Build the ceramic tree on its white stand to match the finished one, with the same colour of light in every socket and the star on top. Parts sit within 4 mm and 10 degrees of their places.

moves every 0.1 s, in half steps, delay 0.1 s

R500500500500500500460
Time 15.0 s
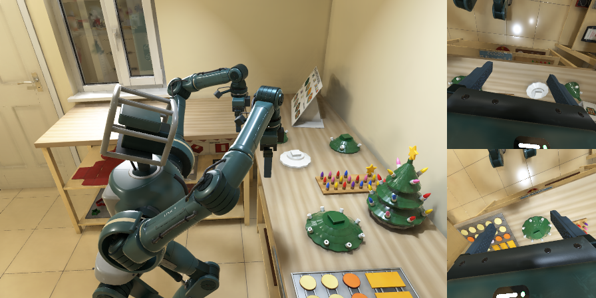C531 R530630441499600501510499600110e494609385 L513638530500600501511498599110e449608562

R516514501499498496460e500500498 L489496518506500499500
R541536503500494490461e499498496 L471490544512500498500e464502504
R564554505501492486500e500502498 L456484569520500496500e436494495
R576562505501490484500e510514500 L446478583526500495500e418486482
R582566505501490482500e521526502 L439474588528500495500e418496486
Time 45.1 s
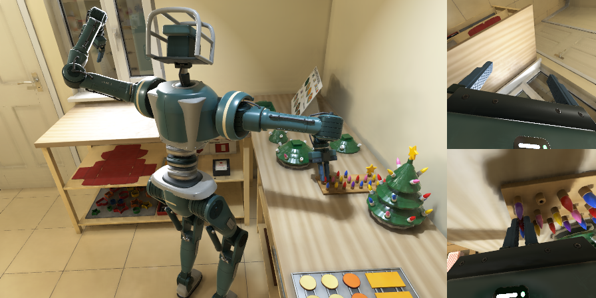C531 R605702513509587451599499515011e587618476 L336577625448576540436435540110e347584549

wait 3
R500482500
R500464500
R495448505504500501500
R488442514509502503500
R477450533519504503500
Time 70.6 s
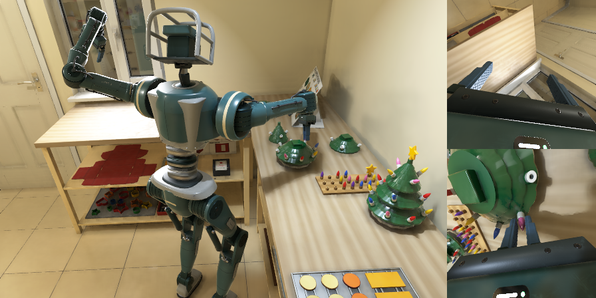C531 R601692586500594466488534593021e581619536 L336577625448576540436435540110e347584548

hold
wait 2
R505486505
R512470508
R520454509502500498500
R526448497504502497504
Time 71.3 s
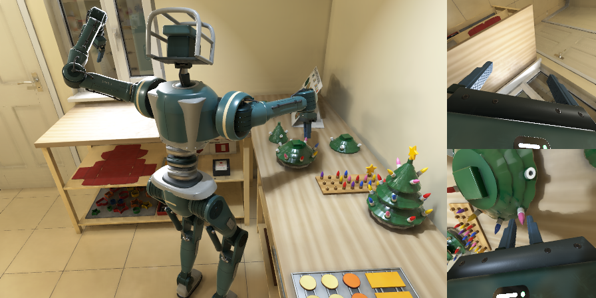C531 R603689587500594466488534593022e581618537 L336577625448576540436435540110e347584548

R529464456509504494500
R527486416513504494500
R528500395515506493500
R526502394515506491500e527482365
R524506394515506491500
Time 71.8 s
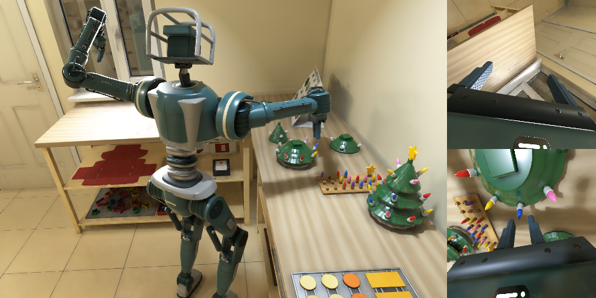C531 R611682570504597476493524597026e589612517 L336577625448576540436435540110e347584548

R524512394517506493500
R524520396517506493500
R524522398515506491500
R527526400515506491500
R529528401515506491500
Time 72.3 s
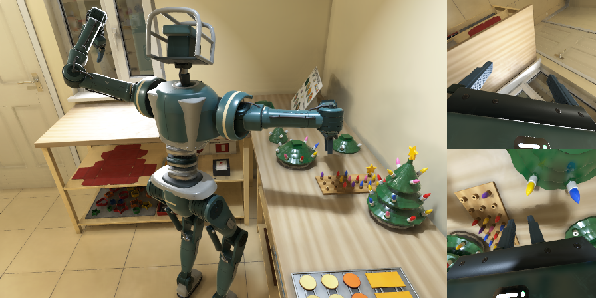C531 R617686542512599491500509600026e588613482 L336577625448576540436435540110e347584548

R527530412513506494500
R521530427511506494500
R512530453
R504526479
R503516493500500500500
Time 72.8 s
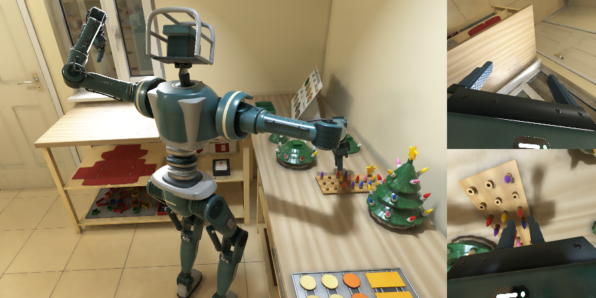C531 R623694524516599500504499600026e580616461 L336577625448576540435435540110e347584548

hold
R500500500
hold
R500502502
R500514502
R500528500
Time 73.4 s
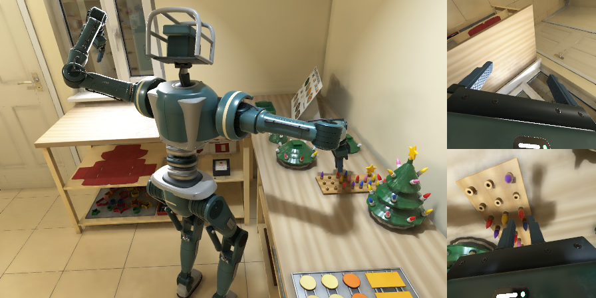C531 R623695523517599500505499600026e580617461 L336577625448576540436435540110e347584548

R500532500
R502528500
R502518500
R502510500
R500504500
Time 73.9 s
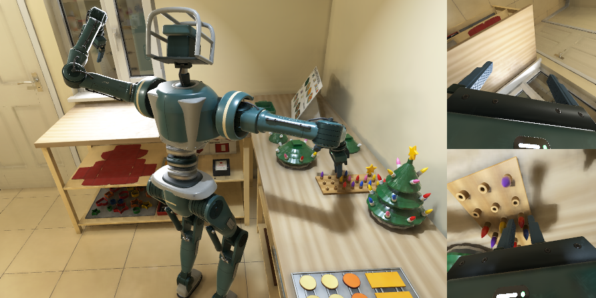C531 R623702523516599500505500600026e582617464 L336577625448576540436435540110e347584548

R500502500
R500500500502500500482
hold
hold
R500500500
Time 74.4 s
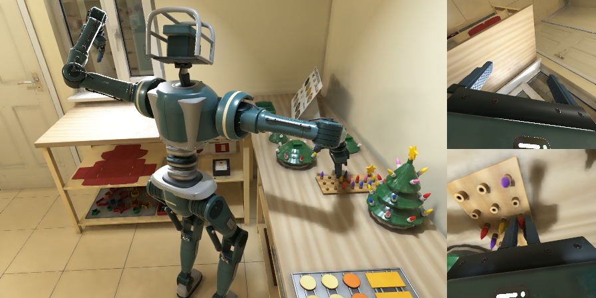C531 R623703523517599500505499600016e582617464 L336577625448576540436435540110e347584548

hold
hold
R500484500
R500464502
R497444509498498500500
R489430520494496501500
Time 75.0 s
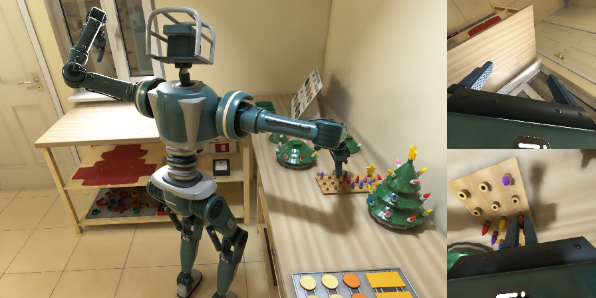C531 R623699524517599501505499600011e581617462 L336577625448576540436435540110e347584548

R477426543490494502500
R465428563486490502500
R459434575482490501500
R457440577482488501500e531474580 Le500500500
R456452583482488503500
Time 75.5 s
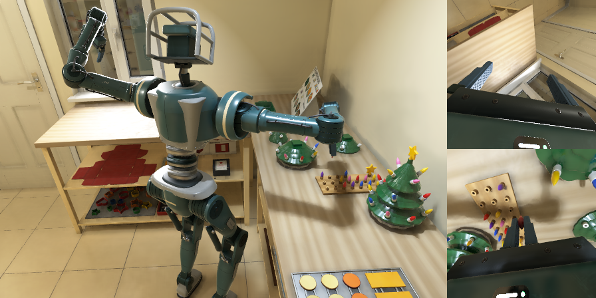C531 R616680536516598492498509600011e585615470 L336577625448576540436435540110e347584548

R455460587482488503500
R454476592482488503500
R454486594482488503500
R452498594482488503500
R450506594484488501500
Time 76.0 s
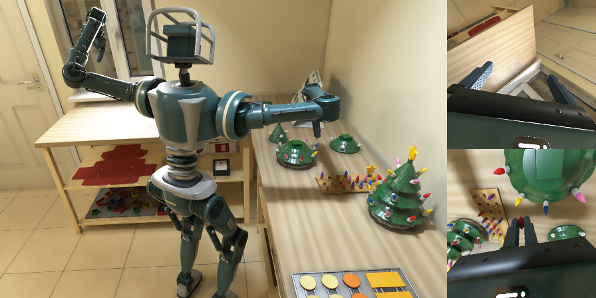C531 R604671560515596477486525596011e590608499 L336577625448576540436435540110e347584548

R450514594484488501500e479498622
R450518592484488503500e469504621
R451528590484488503500e458512619
R456534585484488503500
R461536576486488501500
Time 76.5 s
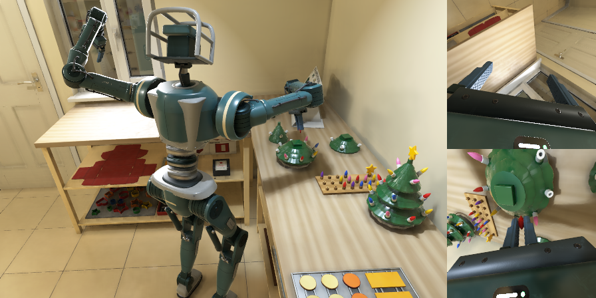C531 R591675585516592464475540588011e583609532 L336577625448576540436435540110e347584548

R466536561490490500500
R479532532494494501500
R493526505
R499516496
hold
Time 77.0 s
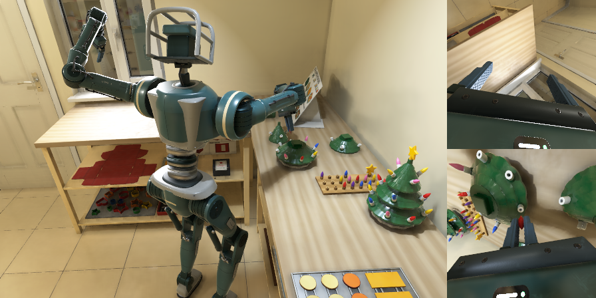C531 R583684597518588457469547583011e573615549 L336577625448576540436435540110e347584548

hold
hold
R501510494
R502520487502500500500
R501522486
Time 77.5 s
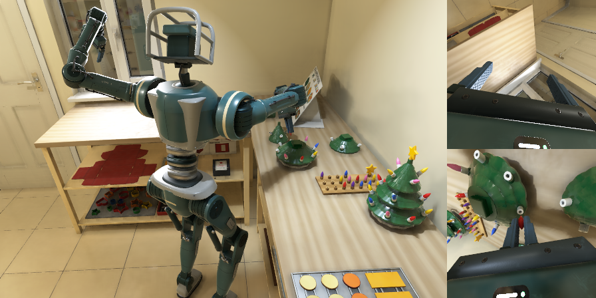C531 R583686596518588457469547583011e573616548 L336577625448576540436435540110e347584548

R502518487
R500516490
R501514492
R501512494
R501512494
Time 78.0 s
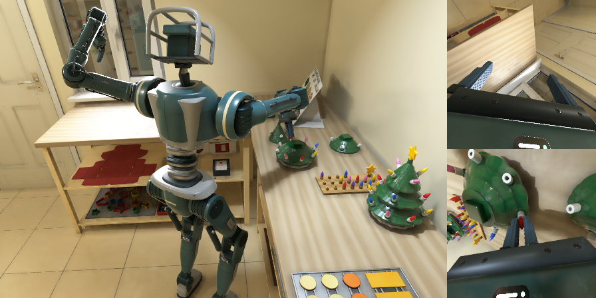C531 R584691593518589458469546583011e575618546 L336577625448576540436435540110e347584548

hold
hold
hold
R500500500500500502515
R500500500500500502511
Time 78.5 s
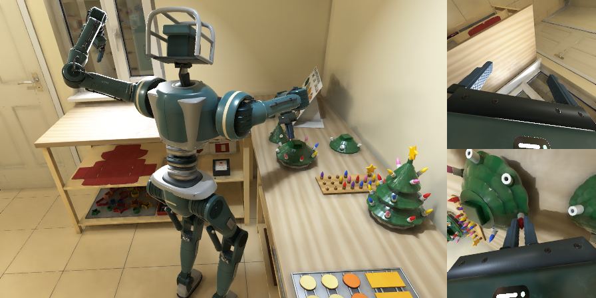C531 R584692593518589458469546583012e576618545 L336577625448576540436435540110e347584548

R500500500500500500500
hold
hold
hold
R499486508
R501468516
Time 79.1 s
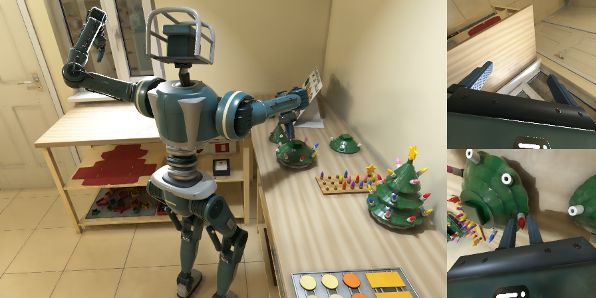C531 R584692593518589458469546583022e576618545 L336577625448576540436435540110e347584548

R504450513502500500500
R510440500504502499504
R522444464508504501500
R534454431514506499500
R541464411516506499500
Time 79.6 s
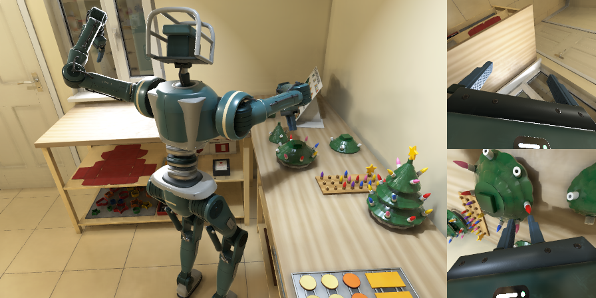C531 R586679592518590461470543585026e579612541 L336577625448576540435435540110e347584548

R543470409514506499500
R543478409512506500500
R544486407514506499500
R546492406514506499500
R548498406514506499500
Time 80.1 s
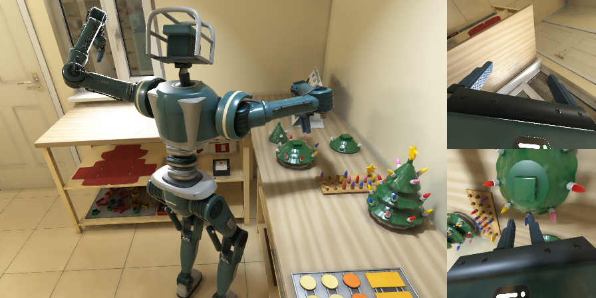C531 R597672568517595473475530592026e590607509 L336577625448576540435435540110e347584548

R546504406514506499500
R546508406514506499500
R545514409514506499500
R543524409514506499500
R541538413514506499500
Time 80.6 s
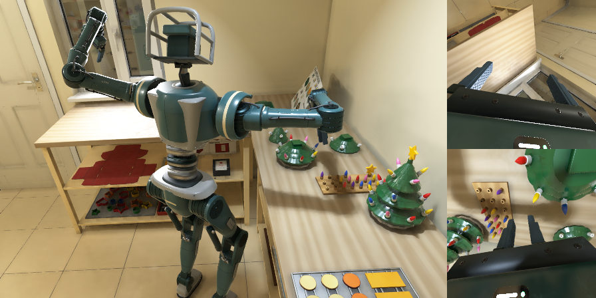C531 R610673543516598486480517597026e587612478 L336577625448576540435435540110e347584548

R538546418514506499500
R536554420514506499500
R533556425514506498500
R527554436512504498500e465514453
R521550449510504498500e474516468
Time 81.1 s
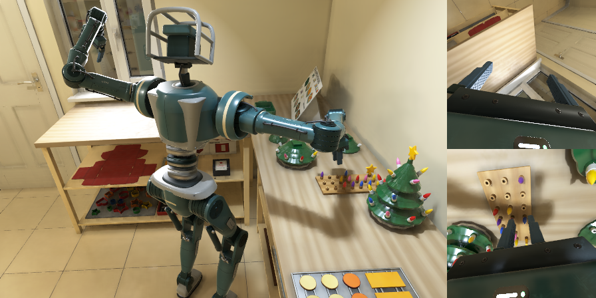C531 R620686521516599498486504599026e577617457 L336577625448576540436435540110e347584548

R513538471e487510484
R506526487e500498498
R501514496500500500500e500500502
hold
R500500500
